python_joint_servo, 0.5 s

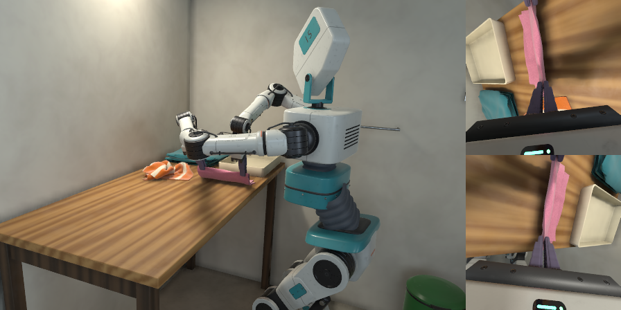R joints 113 -11 -109 92 -75 96 81, 376 -1 870, 19 -46 -87, 19 -85 49, 4. L joints 81 25 -73 71 -82 79 -126, 570 40 870, 2 -49 -87, -19 85 -48, 4. Torso joints 263. Base. Camera -400 1242 1290, 54 -81 -23, -82 -56 4
right.servo_j([1.981, -0.189, -1.902, 1.601, -1.304, 1.672, 1.421])
right.gripper.move(0.004)
left.servo_j([1.415, 0.438, -1.270, 1.234, -1.426, 1.375, -2.194])
left.gripper.move(0.004)
torso.move(0.263)
base.move(0.000, 0.000, 0.000)

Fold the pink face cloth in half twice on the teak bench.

right.servo_j([1.928, -0.254, -1.928, 1.548, -1.328, 1.638, 1.444])
right.gripper.move(0.000)
left.servo_j([1.368, 0.491, -1.279, 1.269, -1.439, 1.350, -2.225])
left.gripper.move(0.000)
